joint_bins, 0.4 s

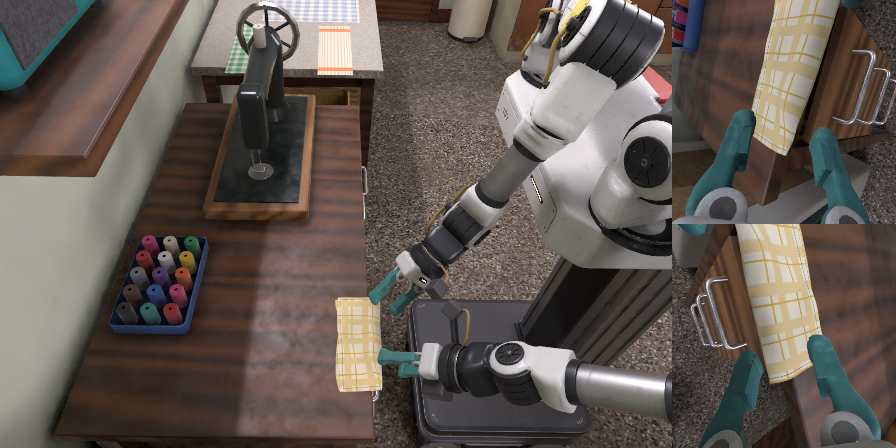R joints -74 66 -18 109 24 -32 -51, 370 161 37, 63 34 -69, 74 1 67, 37. L joints 106 91 40 126 -38 -6 -157, 362 277 37, 73 -34 -60, -64 0 -77, 44. Torso joints 689. Camera 468 605 727, -1 -67 -74, -100 -1 2

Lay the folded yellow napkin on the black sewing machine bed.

132 134 146 130 164 91 88 155 129 128 128 128 127 129 128 156 129
